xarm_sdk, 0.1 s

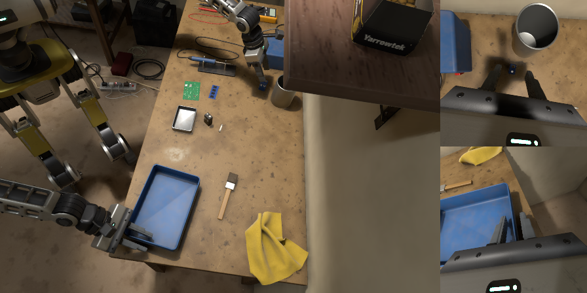R 668 27 30, 63 47 -62, 59 -81 0, 28. L 425 671 87, 39 25 -88, 54 -84 -1, 51. Camera 861 50 820, -34 36 -87, 61 79 9
right.set_servo_cartesian([667.9, 27.3, 30.0, -179.8, -51.8, 36.1])
right.set_gripper_position(213)
left.set_servo_cartesian([425.4, 670.9, 86.8, -179.7, -27.9, 32.2])
left.set_gripper_position(396)

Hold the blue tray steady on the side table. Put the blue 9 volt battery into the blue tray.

right.set_servo_cartesian([667.9, 27.3, 29.9, -179.6, -51.7, 35.9])
left.set_servo_cartesian([426.4, 671.0, 80.7, -179.6, -27.9, 32.2])
